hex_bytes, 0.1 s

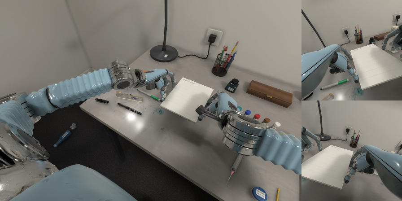R 211 446 335, -35 90 25, 55 -2 83, 46, tips 16 41 127, 16 138 127, 7 69 81, -9 63 72, -20 61 62. L 72 448 427, 36 91 -22, -54 1 -84, 46, tips 15 -40 127, 16 -137 128, 7 -69 81, -9 -63 72, -21 -61 63. Camera 537, 0 77 64, 100 0 0

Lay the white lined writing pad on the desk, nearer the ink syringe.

7507357DC80080080094680080080080080080080080080080080080080080080088E8D486480080080095D8008008007F37FD801800800800800800800800800800
